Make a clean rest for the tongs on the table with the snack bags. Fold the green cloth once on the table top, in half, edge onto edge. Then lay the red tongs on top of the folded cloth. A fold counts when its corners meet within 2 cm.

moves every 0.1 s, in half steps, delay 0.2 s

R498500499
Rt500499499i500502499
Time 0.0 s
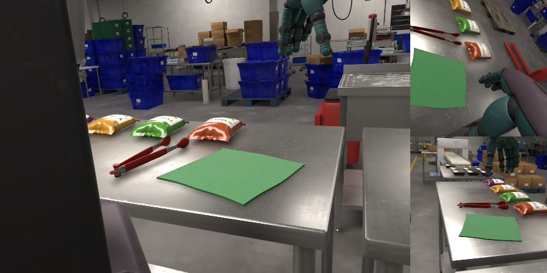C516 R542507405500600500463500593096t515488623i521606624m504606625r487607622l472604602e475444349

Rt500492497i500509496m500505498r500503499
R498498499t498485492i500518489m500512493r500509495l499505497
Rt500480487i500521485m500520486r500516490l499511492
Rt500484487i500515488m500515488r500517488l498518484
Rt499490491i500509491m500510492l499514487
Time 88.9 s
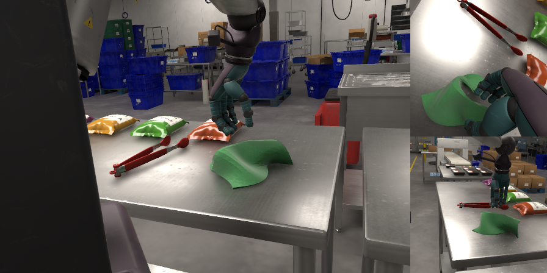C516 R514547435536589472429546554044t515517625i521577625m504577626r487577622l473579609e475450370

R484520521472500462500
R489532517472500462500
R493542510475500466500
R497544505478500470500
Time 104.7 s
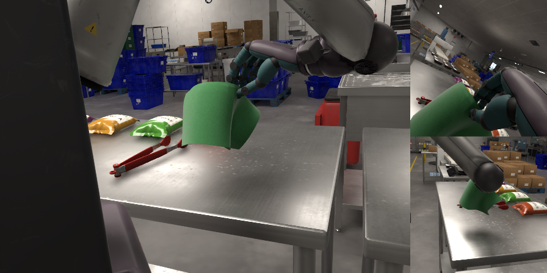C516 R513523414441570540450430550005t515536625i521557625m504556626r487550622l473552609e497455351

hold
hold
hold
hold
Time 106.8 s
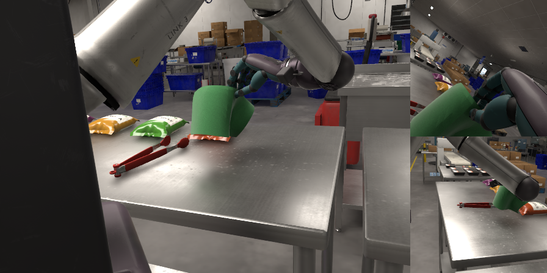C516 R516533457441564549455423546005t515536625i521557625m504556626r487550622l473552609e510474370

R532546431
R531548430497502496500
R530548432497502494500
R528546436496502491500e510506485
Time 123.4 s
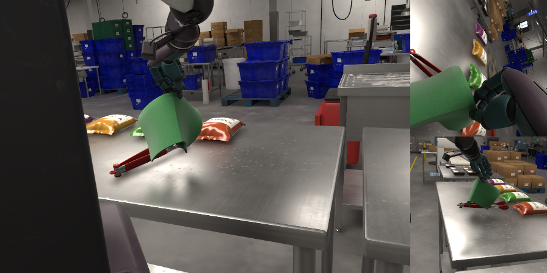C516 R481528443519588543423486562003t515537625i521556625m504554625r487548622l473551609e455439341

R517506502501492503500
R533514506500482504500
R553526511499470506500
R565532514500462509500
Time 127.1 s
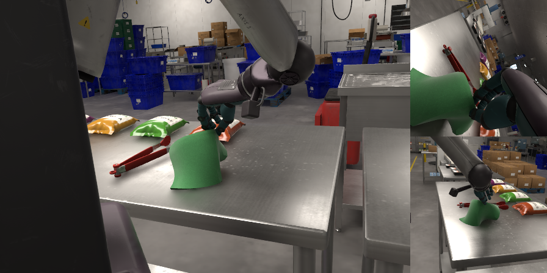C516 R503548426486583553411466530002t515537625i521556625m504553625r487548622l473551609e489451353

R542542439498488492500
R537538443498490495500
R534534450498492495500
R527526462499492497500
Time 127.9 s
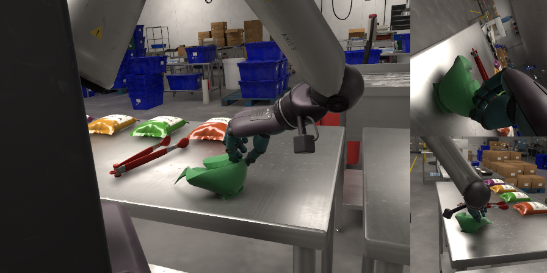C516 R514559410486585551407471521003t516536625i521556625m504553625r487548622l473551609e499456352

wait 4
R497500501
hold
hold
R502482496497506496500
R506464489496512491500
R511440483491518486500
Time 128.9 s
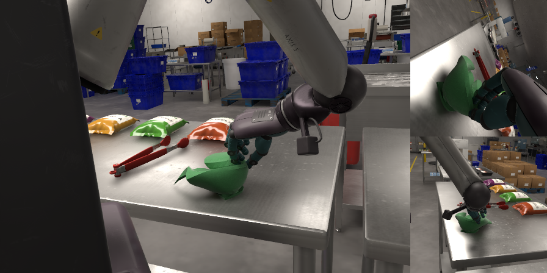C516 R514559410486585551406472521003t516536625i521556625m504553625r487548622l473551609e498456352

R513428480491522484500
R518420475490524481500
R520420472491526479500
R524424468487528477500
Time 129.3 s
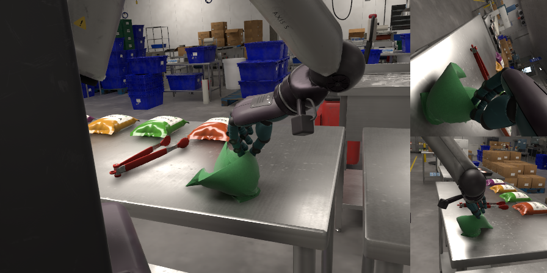C516 R517550408497588548407480532003t515537625i521555625m504553625r487548622l473551609e486448348

R528428465483530477500
R532434461481532476500
R534440457479534475500
R534448457481532476500
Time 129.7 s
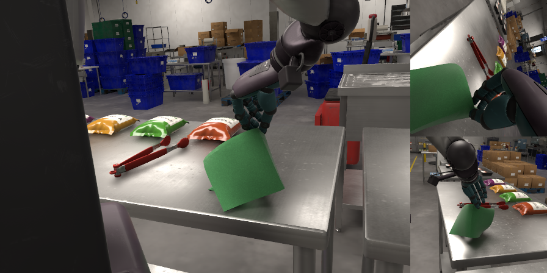C516 R522538402516590539412495548003t515537625i521555625m504553625r487548622l473551609e471442343

R532454462484528480500
R527464471486522483500
R521472477489518487500
R512484486
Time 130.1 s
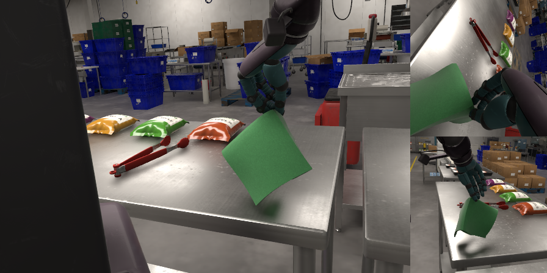C516 R529528394535591524424513563002t515537625i521555625m504553625r487548622l473551609e460440340

hold
hold
hold
hold
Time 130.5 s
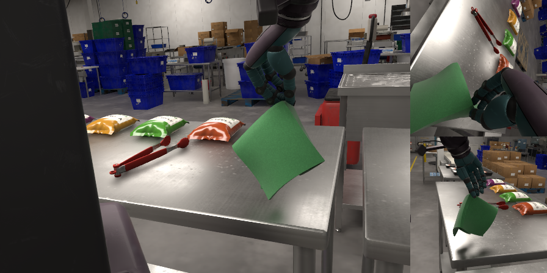C516 R531526392539590520427517566002t515537625i521555625m504553625r487548622l473551609e457439339

hold
hold
hold
hold
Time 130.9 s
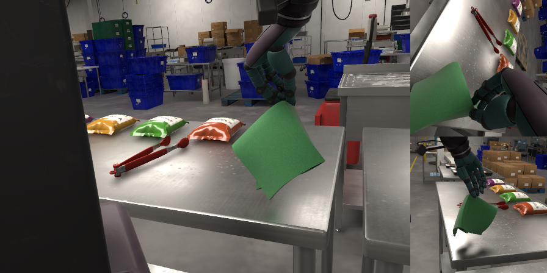C516 R531526392539590519427517566002t515537625i521555625m504553625r487548622l473551609e457439339

hold
hold
hold
hold
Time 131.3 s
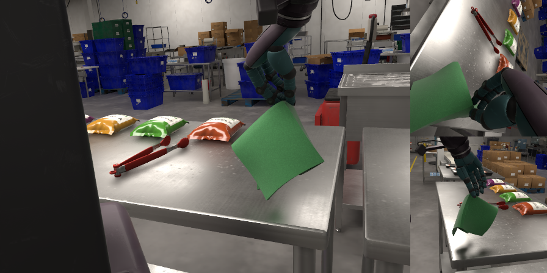C516 R531526392539590519427517566002t515537625i521555625m504553625r487548622l473551609e457439339

hold
hold
hold
hold
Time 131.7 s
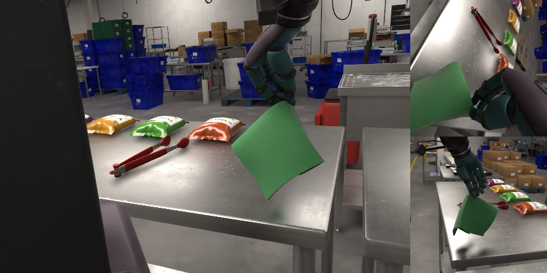C516 R531526392539590520427517566002t515537625i521555625m504553625r487548622l473551609e457439339

hold
hold
hold
hold
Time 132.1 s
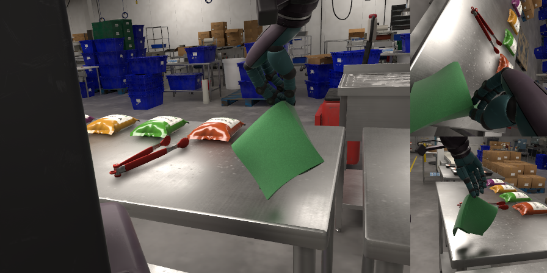C516 R531526392539590520427517566002t515537625i521555625m504553625r487548622l473551609e457439339

hold
hold
R504500484
R510502465498502499500
R515502442
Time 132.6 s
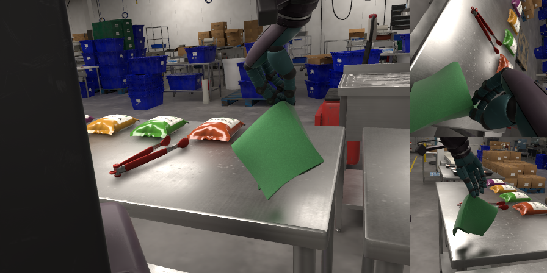C516 R531526392539590520427517566002t515537625i521555625m504553625r487548622l473551609e458439339

R517502430497504501500
R519504422497504501500
R520504420
R520504420496502500500
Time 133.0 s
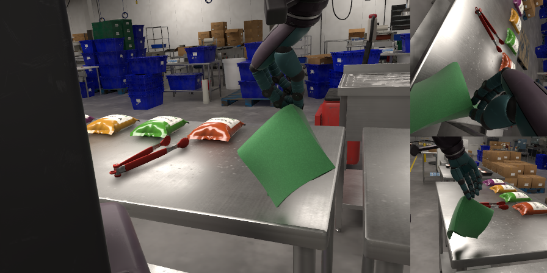C516 R533527383539590518428518567002t515537625i521555625m504553625r487548622l473551609e457439338

R521504418496504500500
R522504421e512502507
R521504418496504500500e516502509
R521508423
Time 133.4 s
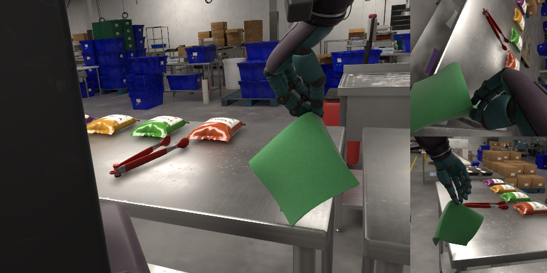C516 R537528369540590516429519568002t515537625i521555625m504553625r487548622l473551609e459439338

R520514425496504500500
R515534438
R510554456e538508514
R506570476
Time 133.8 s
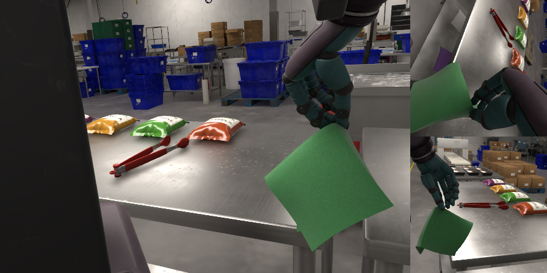C516 R541529356540591513431520569002t515537625i521555625m504553625r487548622l473551609e463440339

R502576492
R499572497
R498564499
R498550499
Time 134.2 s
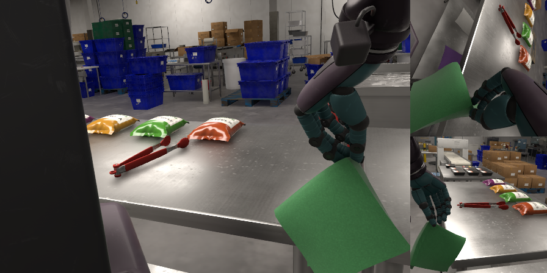C516 R542541352540591513431521569002t515537625i521555625m504553625r487548622l473551609e470442342

R497538501
R497524501
hold
hold
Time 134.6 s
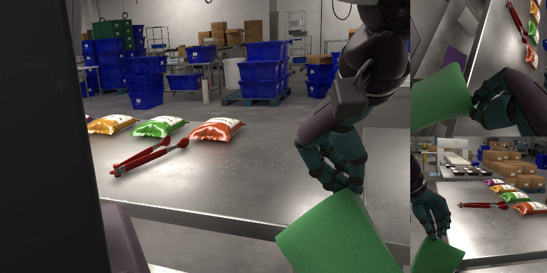C516 R542549352540591513431521569002t515537625i521555625m504553625r487548622l473551609e474443343

hold
hold
R500498500
hold
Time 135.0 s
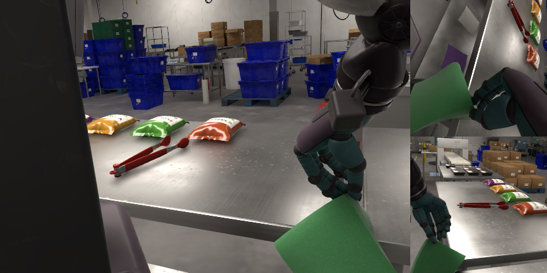C516 R542550352540591513431521569002t515537625i521555625m504553625r487548622l473551609e474443343

hold
hold
hold
hold
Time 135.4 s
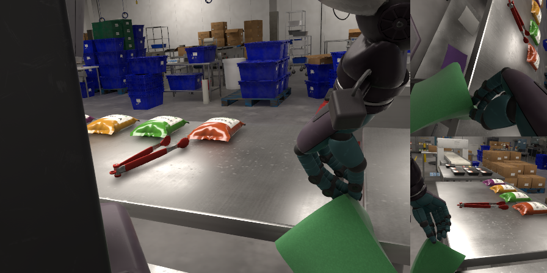C516 R542550352540591513431521569002t515537625i521555625m504553625r487548622l473551609e474443343

hold
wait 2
R492502511
R485506524
R486514543496502500500
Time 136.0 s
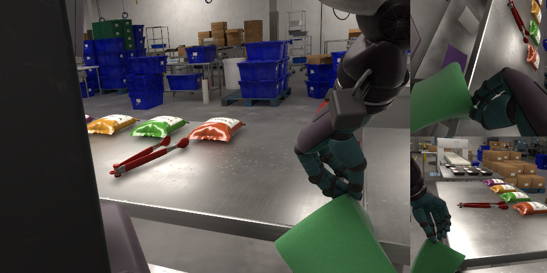C516 R541550352540591513431521569002t515537625i521555625m504553625r487548622l473551609e474443343

R493522555490502501500
R499528565486504501500
R502532569482504504500
R497532569479504505500
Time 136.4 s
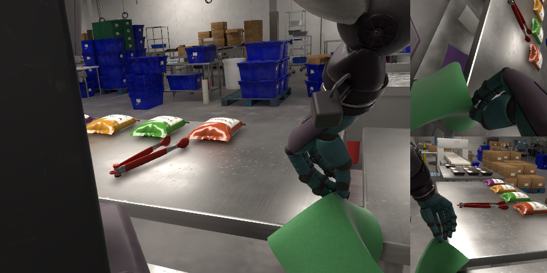C516 R540553360540591508432523569002t515537625i521555625m504553625r487548622l473551609e474443345

R491532568479506505500
R484532568479506505500
R481532569478506507500
R478528570481506506500
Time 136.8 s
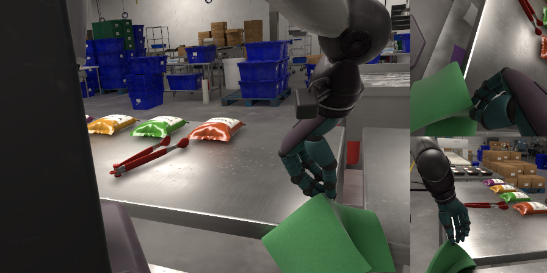C516 R539560372536593494433530568002t515537625i521555625m504553625r487548622l473551609e476444350

R476524569483506507500
R472516569488508505500
R470510568493508505500
R468506569495508504500
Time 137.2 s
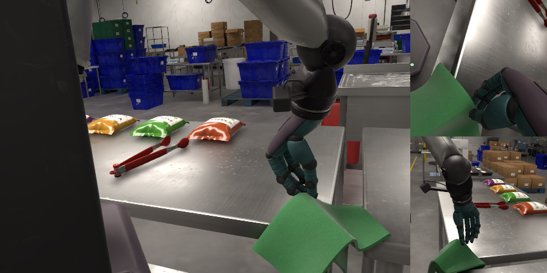C516 R535563382533593485434534567004t515536625i521557626m504553625r487548622l473551609e477446357

R468504569497506505500
R468504569497506505500
R468504569497506505500
R468504567495508504500
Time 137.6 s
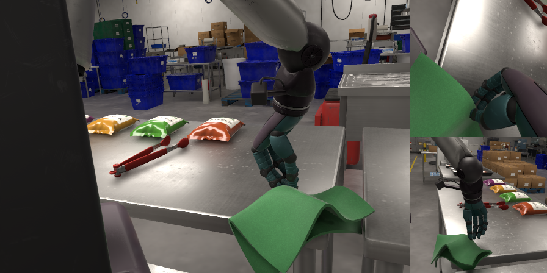C516 R530564394530594481436534569005t514536625i522558626m504553625r487548622l473551609e476447362

R468504569494508506500
R469504570496508507500
R469504570497506505500
R468504567497506505500
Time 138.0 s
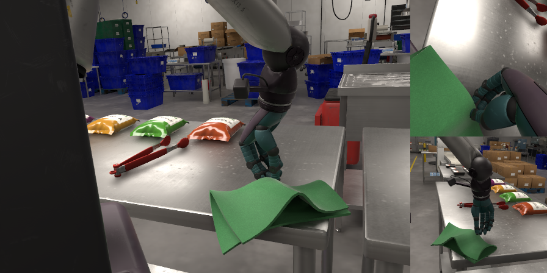C516 R524565407525594476439535571005t515536625i522559626m504553625r487548622l473551609e475449367

R468504567497506505500
R467502566498508504500
R467502566499508502500
R465500565500508500500
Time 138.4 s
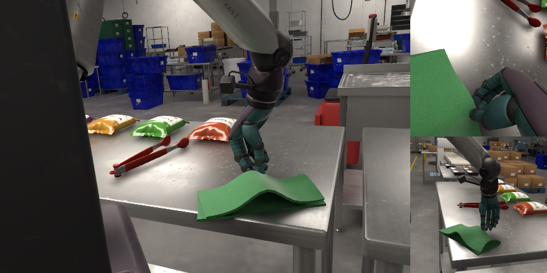C516 R520566417522594473440535572005t515536625i522560627m504553625r487548622l473551609e474451372

R465500565502506501500
R465500565502506501500
R465500565502506501500
R467500562502506501500
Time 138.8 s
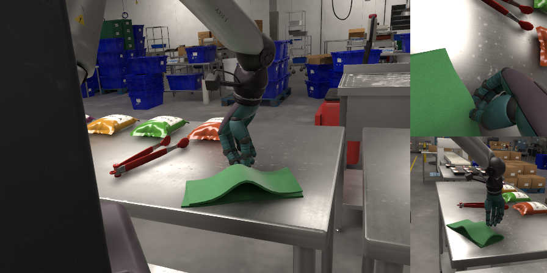C516 R514566428521594472443535575005t515536625i522560627m504553625r487548622l473551609e472453377

R470500556502506501500
R475500546
R481498535500504500500
R489500521
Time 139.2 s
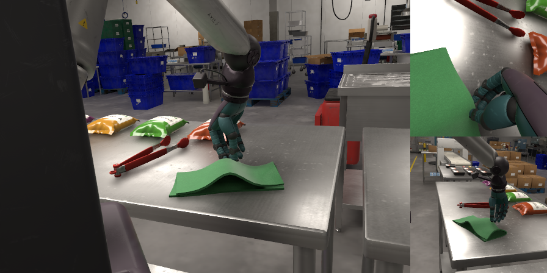C516 R509566438520594472446535576006t515536625i522560627m504553625r487548622l473551609e470454381

hold
hold
hold
Rr500501500
